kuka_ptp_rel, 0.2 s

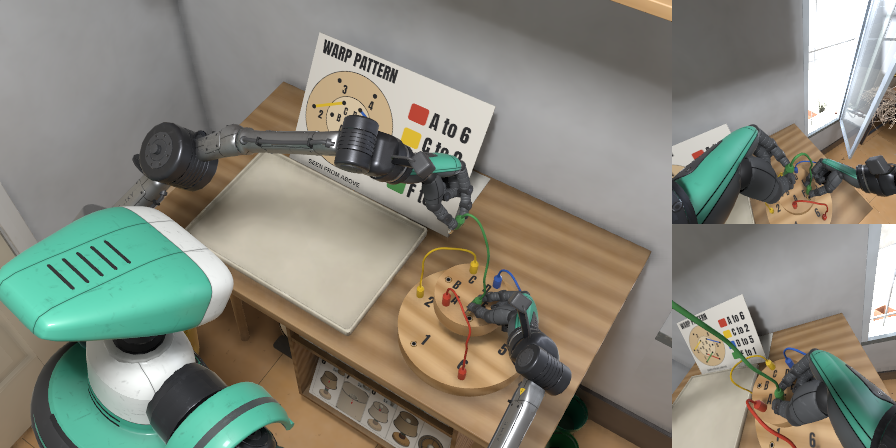R joints 62 76 -34 96 -61 62 -146, 555 -283 200, -12 83 -54, 98 1 -19, 4, tips 15 33 125, 16 60 127, 7 43 74, -10 41 66, -21 39 60. L joints 142 -8 -84 53 95 -74 77, 536 -226 412, 0 -47 -88, -100 0 0, 2, tips 15 -35 124, 16 -59 125, 7 -45 62, -10 -43 56, -22 -42 51. Torso joints 159. Base. Camera -52 -639 1356, 38 45 -80, 72 -69 -5

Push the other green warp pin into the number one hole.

R: GRIP(0.0)
R: SET_thumb({thumb_x 0.9, thumb_y 7.7, thumb_z -3.5})
R: SET_index({index_x 1.4, index_y -7.2, index_z -4.3})
R: SET_middle({middle_x 0.0, middle_y 0.1, middle_z -3.0})
R: SET_ring({ring_x 0.0, ring_y 0.0, ring_z -3.0})
R: SET_little({little_x -0.1, little_y 0.0, little_z -1.7})
L: GRIP(0.0)
